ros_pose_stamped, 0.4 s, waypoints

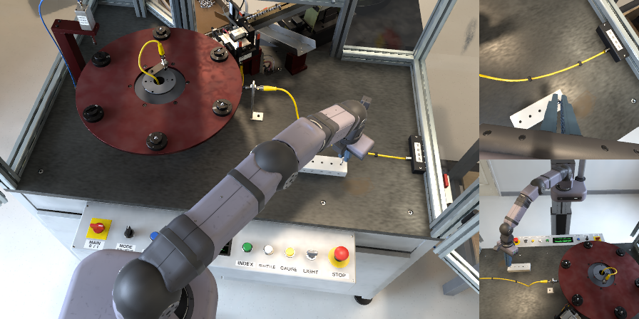R 582 -398 876, 22 -17 -96, -60 -80 0, 8. Camera -92 -160 1907, 52 5 -85, 12 -99 1
pose: {position: {x: 0.5821, y: -0.3976, z: 0.8762}, orientation: {x: 0.939, y: -0.312, z: 0.134, w: 0.045}}
gripper: {position: 0.0077}

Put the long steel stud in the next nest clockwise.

pose: {position: {x: 0.5823, y: -0.3677, z: 0.9554}, orientation: {x: 0.940, y: -0.311, z: 0.132, w: 0.045}}
gripper: {position: 0.0057}
